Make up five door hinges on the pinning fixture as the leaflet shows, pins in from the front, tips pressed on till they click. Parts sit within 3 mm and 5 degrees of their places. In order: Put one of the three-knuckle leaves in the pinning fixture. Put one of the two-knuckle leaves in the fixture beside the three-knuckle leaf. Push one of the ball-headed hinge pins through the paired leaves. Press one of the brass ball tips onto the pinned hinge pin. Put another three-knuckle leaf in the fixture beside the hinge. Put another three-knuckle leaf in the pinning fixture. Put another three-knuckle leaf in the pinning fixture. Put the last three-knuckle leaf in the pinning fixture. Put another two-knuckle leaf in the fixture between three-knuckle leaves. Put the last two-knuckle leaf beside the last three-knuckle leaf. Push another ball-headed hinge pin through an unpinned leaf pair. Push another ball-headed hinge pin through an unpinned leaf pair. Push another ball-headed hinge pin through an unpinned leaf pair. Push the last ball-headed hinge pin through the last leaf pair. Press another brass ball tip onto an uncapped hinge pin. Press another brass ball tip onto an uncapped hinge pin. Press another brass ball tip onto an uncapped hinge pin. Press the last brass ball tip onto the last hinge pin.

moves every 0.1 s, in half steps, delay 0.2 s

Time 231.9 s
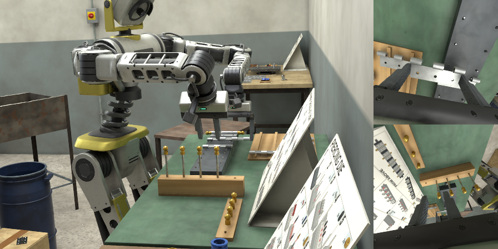C513 R510579565510585552402500520033e442532572 L531611673500600500402500520100e549549743

L440504461
L452514466
L467524479
L482526487
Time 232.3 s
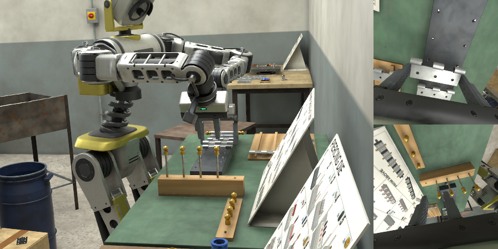C513 R510579565510585552402500520033e442532572 L518613665500600500402500520100e548551731

L493516493
L497504497
hold
hold
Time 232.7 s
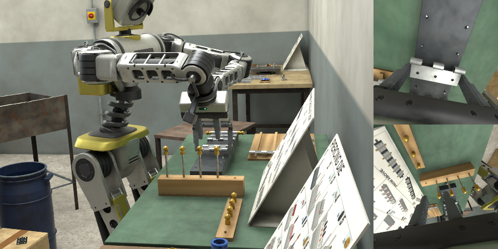C513 R510579565510585552402500520033e442532572 L517616664500600500402500520100e547554729

hold
L503502500
L504506499
L504508499
L501508499
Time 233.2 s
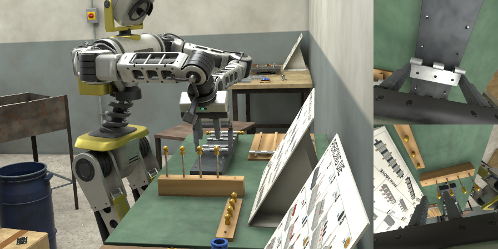C513 R510579565510585552402500520033e442532572 L517617663500600500402500520100e547554729

L500508500
L499506501
L499506501500498500500
L500506500
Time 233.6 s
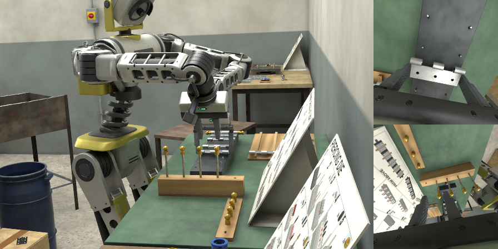C513 R510579565510585552402500520033e442532572 L517619663500600500402500520100e547555729

L501508501
L501510501
L500498500
L501492501
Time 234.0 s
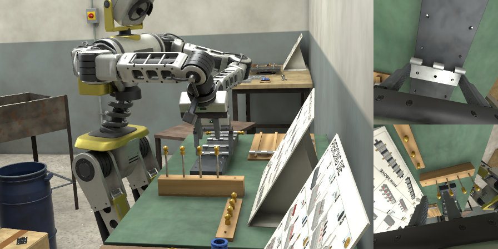C513 R510579565510585552402500520033e442532572 L517620663500600500402500520100e546556729

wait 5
L501500501
L501502501
L501504501
L501504501
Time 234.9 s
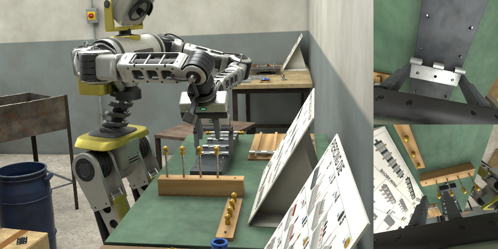C513 R510579565510585552402500520033e442532572 L517619663500600500402500520100e546555729

L501504501
L501504501
hold
hold
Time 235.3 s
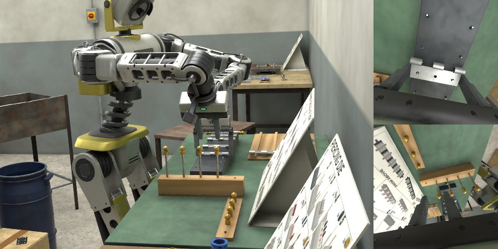C513 R510579565510585552402500520033e442532572 L517620663500600500402500520100e546556729

L501502501501500499514
hold
hold
hold
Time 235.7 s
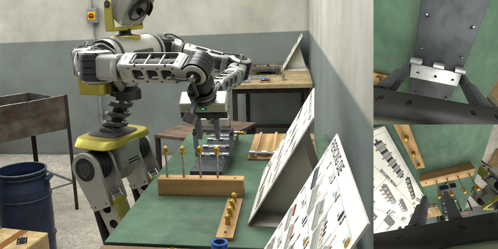C513 R510579565510585552402500520033e442532572 L517621663500600500402500520110e546556729

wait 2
L499478499
L503458500
L520452506
L541458512
